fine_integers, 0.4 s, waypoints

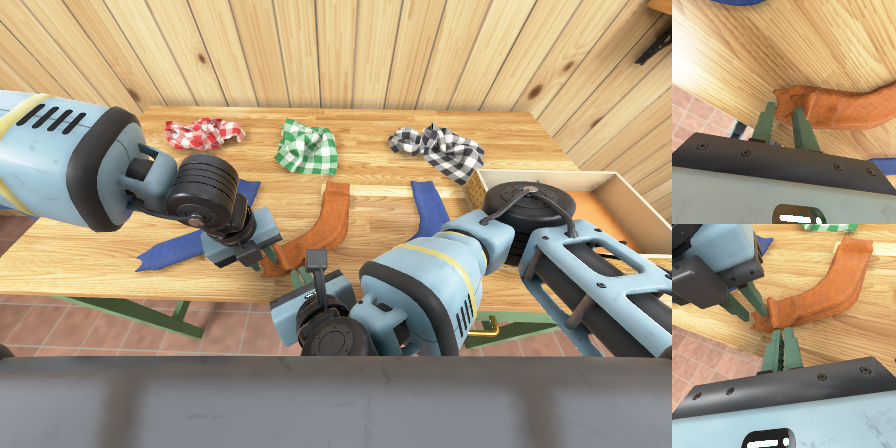R 360 66 858, 70 36 -61, 46 -89 0, 4. L 403 146 832, 3 -8 -100, 45 -89 8, 26. Base. Head 0 55. Camera 204 0 1245, 57 0 -82, 0 -100 0
35978,6561,85819,-25774,-6206,-12580,403,40258,14611,83201,29736,7141,245,2556,0,0,0,13,9601

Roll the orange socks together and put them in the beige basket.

35982,6562,85820,-25774,-6207,-12582,702,40368,14523,81577,29726,7147,253,2556,5,2,1,11,9600
